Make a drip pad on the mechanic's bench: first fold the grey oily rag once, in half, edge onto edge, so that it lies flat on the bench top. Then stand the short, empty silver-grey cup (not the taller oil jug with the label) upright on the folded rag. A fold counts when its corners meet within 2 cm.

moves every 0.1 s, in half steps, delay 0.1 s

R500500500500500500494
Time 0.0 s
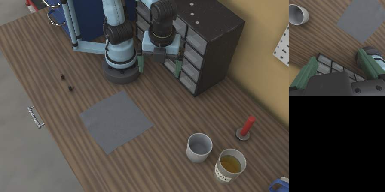C556 R510669386500600500401500517094

R487514498500506500500
R470536497500514500485
R449560494500524500500
R436576492500532500491
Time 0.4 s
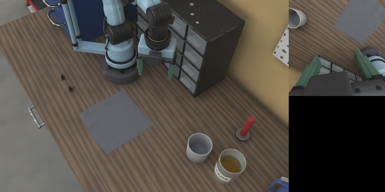C556 R506674386500600500403500523079

R428586490500536500500
R425590493501538502491
R425590493501538502500
R425588493499536503495
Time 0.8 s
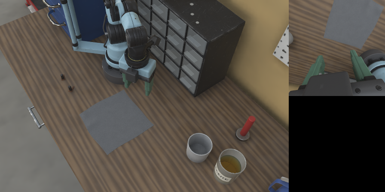C556 R492691384500600500411500546061

R428588490498536501500
R431590491498536501500
R442584494500532500500
R455570495501526502500
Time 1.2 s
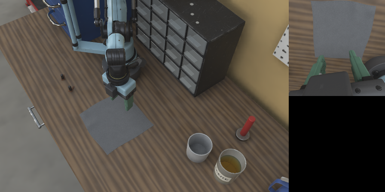C556 R478708383501600500425501566056

R472546496501518502500
R485522498
hold
R500500500
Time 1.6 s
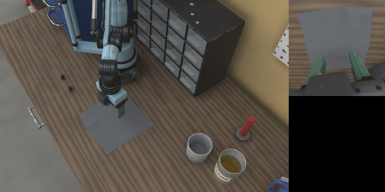C556 R473716382500600500432500574056

hold
R500506500
R502524499
R501544497
R502558496
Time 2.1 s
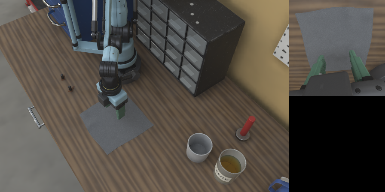C556 R473719382500600500432500573056

R502562499
R502554499
R500542500
R500526500
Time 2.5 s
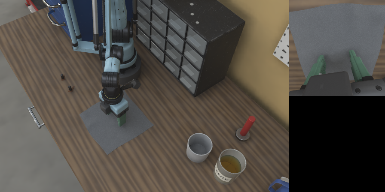C556 R474731382500600500432500573056

R500516500
R500508500
hold
hold
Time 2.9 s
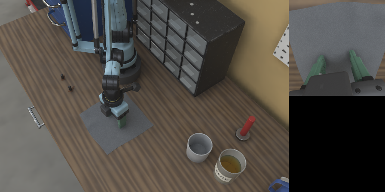C556 R474734382500600500432500573056

hold
R500502500500502500472
hold
hold
hold
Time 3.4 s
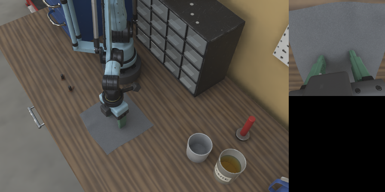C556 R474734382500600500433500574056

hold
hold
hold
hold
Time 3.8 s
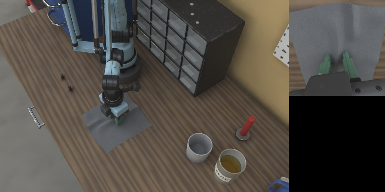C556 R474734382500600500433500574028

R500502500500500500472
hold
hold
hold
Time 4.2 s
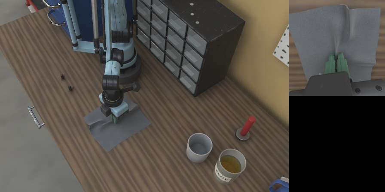C556 R474734382500600500433500574003

hold
hold
hold
hold
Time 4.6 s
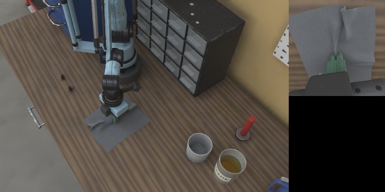C556 R474734382500600500433500574002

hold
hold
hold
hold
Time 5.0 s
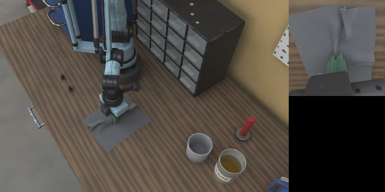C556 R474734382500600500433500574002

hold
hold
hold
hold
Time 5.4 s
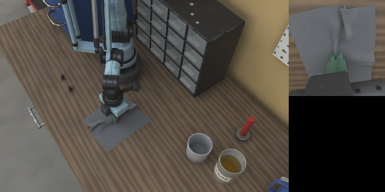C556 R474734382500600500433500574002

hold
R500484500
R500464500
R502442499
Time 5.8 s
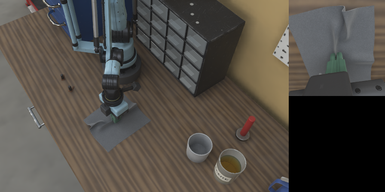C556 R474732382500600500433500574002

R507430493
R525428473501500502500
R541434453502498503500
R553458441502500503500
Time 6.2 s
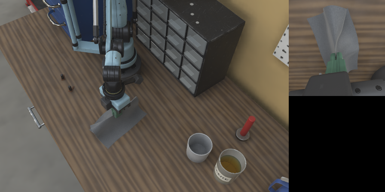C556 R477719379499600501433499574002

R558482438504500502500
R556500439504500502500
R555508440505500504500
R551528445511500510500
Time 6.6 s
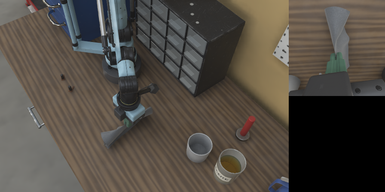C556 R488715367496600504433495574002

R549550446518500517500
R545566451523500521500
R544568454525500522500
R534556464521500518500
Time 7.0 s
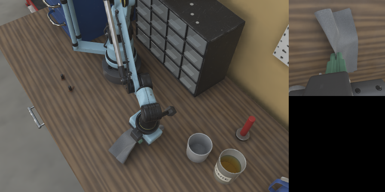C556 R497725356485598516434478572002

R520532478
R506514491
hold
hold
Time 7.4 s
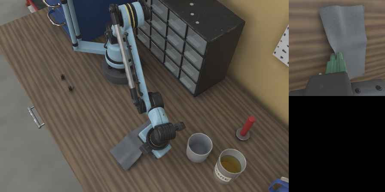C556 R501731352479595522436469570002

hold
R500500500500500500516
hold
hold
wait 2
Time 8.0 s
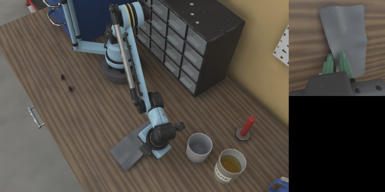C556 R501731352479595522436469570018

hold
R502498496
R512496485
R521488477498500497500
R525468475487500487500
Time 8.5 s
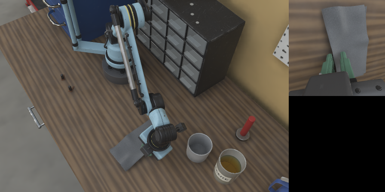C556 R502731351479595522436469570018

R519444481475500478522
R506426491469500472500
R494420506473500475540
R487424513479500482540
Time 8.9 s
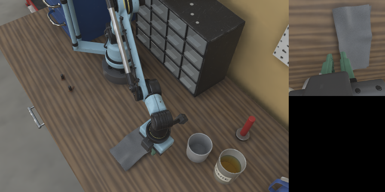C556 R505719348494600507433491573018

R486440516489500490538
R492466510
hold
R500500500
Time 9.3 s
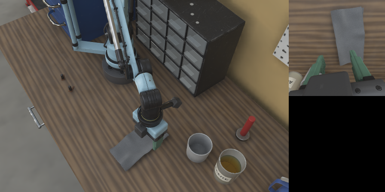C556 R503709350500600500433500574058

hold
hold
hold
R519496500500486500506
R538490500500470500512
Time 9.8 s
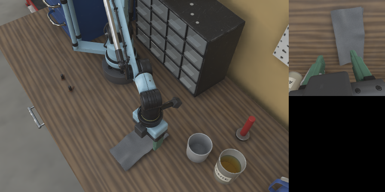C556 R503709350500600500433500574060

R551488499500462500500
R554488500500460500506
R554488500500460500500
R554488500499460498507
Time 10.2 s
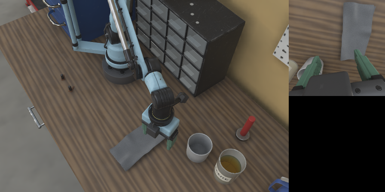C556 R511707350500600500418500557078

R553488498499462498500
R551488499500462500506
R552490501500460500500
R552494501500460500503
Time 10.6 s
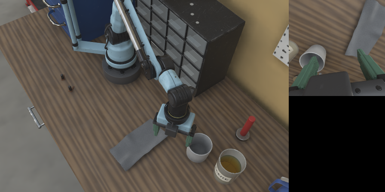C556 R522705350500600500406500533091

R551498499500462500500
R553500498500462500500
R554504500500460500500
R552508501499460498500
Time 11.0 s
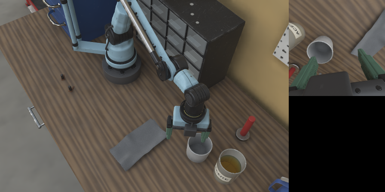C556 R532704350500600500400500507094

R551510499502462499500
R547510499502464499500
R531508500500476500500
hold
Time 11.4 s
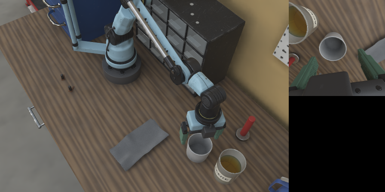C556 R542706350500600500402500480094

hold
hold
R500520500
R502540499
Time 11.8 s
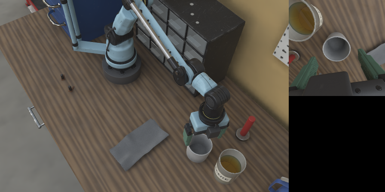C556 R544706350500600500403500476094

R502556499
R500558500
R498560501
R500560500
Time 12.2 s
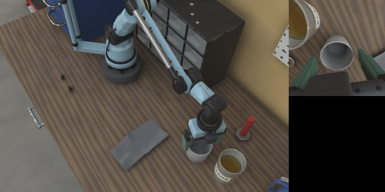C556 R544717350500600500403500476094

R500552500
R500542500
R500524500
hold
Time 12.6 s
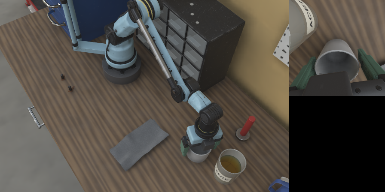C556 R544726350500600500403500476094

hold
R500500500502500499492
hold
R500500500
hold
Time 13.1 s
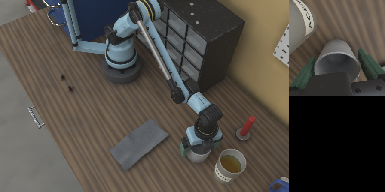C556 R544727350500600500403500476094

R500498500500500500492
hold
R500500500500500500492
hold
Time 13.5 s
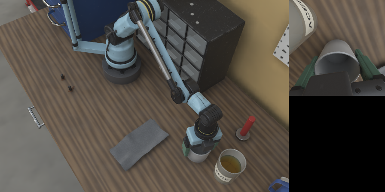C556 R544727350500600500403501476081

R500500500500500500492
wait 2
R492474503
R479448504
R455428507
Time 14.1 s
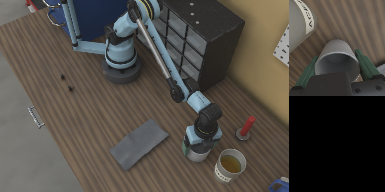C556 R543724350500600500403501476081

R434428511
R412446514498502501500
R401466515
R393482517
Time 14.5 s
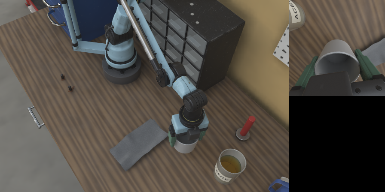C556 R529712352501600500403501477081

R391490518
R391504518501502502500
R395520516
R414542513
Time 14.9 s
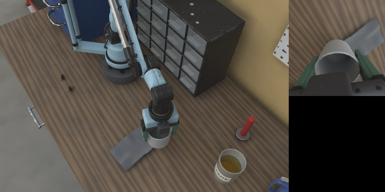C556 R508711355501600500403500477081

R438560510
R464562506
R480552503500500500500
R494536501
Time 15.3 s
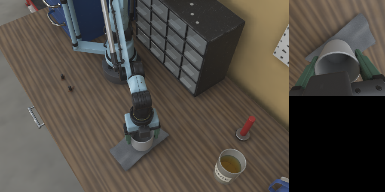C556 R497722357500600500403500478081

R500522500
R500512500
R500506500
R500504500
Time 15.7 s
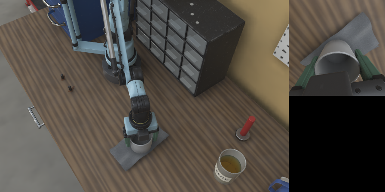C556 R496726357500600500403500478081

hold
hold
R500498500
hold
R500500500500500500513
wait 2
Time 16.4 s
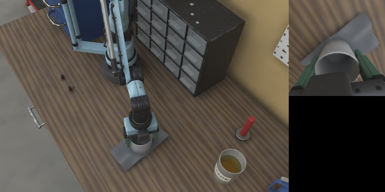C556 R496726357500600500403500478081

hold
hold
hold
R500486500
R500464500
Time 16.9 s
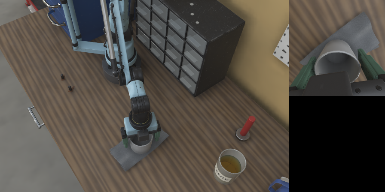C556 R496726357500600500403500478094

R500438500
R500422500
R500412500
R500410500
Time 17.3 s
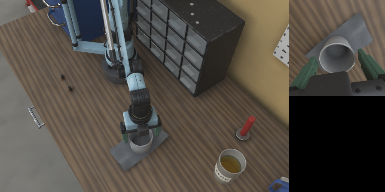C556 R496716357500600500403500478094

R500418500
R500430500
R500448500
R500474500
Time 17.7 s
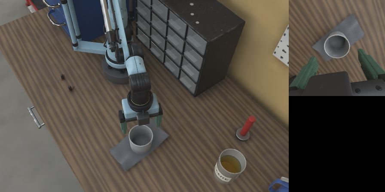C556 R496700357500600500403500478094

hold
hold
hold
hold
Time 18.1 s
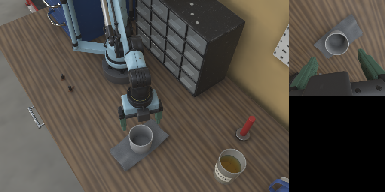C556 R496696357500600500403500478094

hold
hold
hold
hold
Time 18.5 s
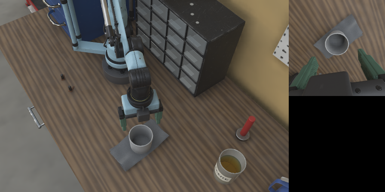C556 R496696357500600500403500478094

hold
hold
hold
hold
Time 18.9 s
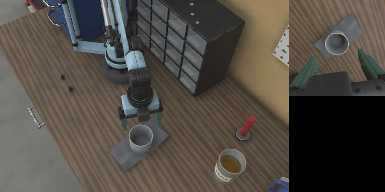C556 R496696357500600500403500478094

done
